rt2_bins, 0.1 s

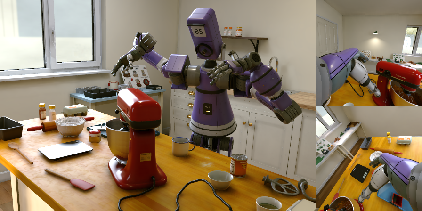R 342 -384 384, 76 15 -63, -10 -94 -33, 96, tips 15 -12 123, 24 105 124, 6 106 125, -10 41 71. L 478 116 401, 40 -66 -63, -89 -13 -43, 96, tips 15 12 123, 21 -106 124, 4 -106 125, -13 -107 122. Base. Camera 1748 428 587, -89 -38 -23, -40 92 3

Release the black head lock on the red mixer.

0 128 128 128 128 128 128 0 128 128 128 128 128 128 128 128 128 128 128 127 128 128 128 128 128 128 0 128 128 128 128 128 128 128 128 128 128 128 128 128 128 128
